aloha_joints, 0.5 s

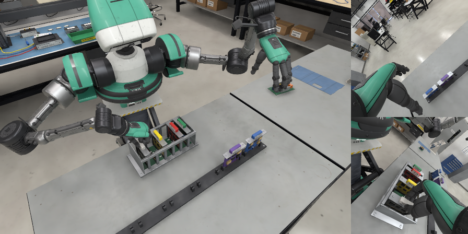R joints 71 56 -57 128 103 -74 -30, 343 -66 124, -1 1 -100, -13 99 2, 8, tips 13 35 124, 21 57 126, 6 58 125, -11 43 56, -22 42 51. L joints 84 58 -20 100 67 -115 22, 478 361 366, 0 0 -100, -100 0 0, 96, tips 15 12 123, 21 -106 124, 4 -106 125, -13 -107 122, -28 -104 102. Torso joints 222. Camera 911 -172 773, -67 31 -68, 43 90 -2
[1.468, 1.005, -0.355, 1.753, 1.176, -2.007, 0.379, 1.00, 0.015, 0.012, 0.123, 0.021, -0.106, 0.124, 0.004, -0.106, 0.125, -0.013, -0.107, 0.122, -0.028, -0.104, 0.102, 1.240, 0.979, -0.998, 2.238, 1.800, -1.287, -0.525, 0.08, 0.013, 0.035, 0.124, 0.021, 0.057, 0.126, 0.006, 0.058, 0.125, -0.011, 0.043, 0.056, -0.022, 0.042, 0.051, 0.222]

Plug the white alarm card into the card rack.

[1.472, 1.001, -0.361, 1.744, 1.171, -2.006, 0.375, 1.00, 0.015, 0.012, 0.123, 0.021, -0.106, 0.124, 0.004, -0.106, 0.125, -0.013, -0.107, 0.122, -0.028, -0.104, 0.102, 1.224, 0.979, -1.010, 2.231, 1.782, -1.278, -0.538, 0.00, 0.020, 0.072, 0.106, 0.019, 0.037, 0.117, 0.005, 0.041, 0.116, -0.011, 0.043, 0.056, -0.021, 0.042, 0.051, 0.221]
